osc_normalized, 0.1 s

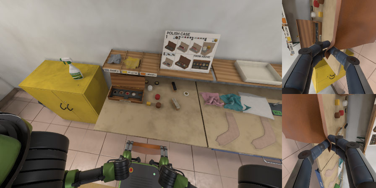R 273 -111 993, 85 0 -52, 52 0 85, 0, tips 0 -5 146, 12 5 148, -12 5 148. L 275 108 991, 85 0 -52, -52 0 -85, 0, tips 0 5 147, 12 -5 148, -12 -5 148. Base. Camera 103 11 1811, 59 9 -80, 14 -99 0

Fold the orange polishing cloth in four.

[0.016, -0.001, -0.013, 0.000, 0.000, 0.000, 1.00, 0.000, 0.000, 0.000, 0.000, 0.000, 0.000, 0.000, 0.000, 0.000, 0.013, -0.002, -0.016, 0.000, 0.000, 0.000, 1.00, 0.000, 0.000, 0.000, 0.000, 0.000, 0.000, 0.000, 0.000, 0.000, 0.000, 0.000, 0.000]
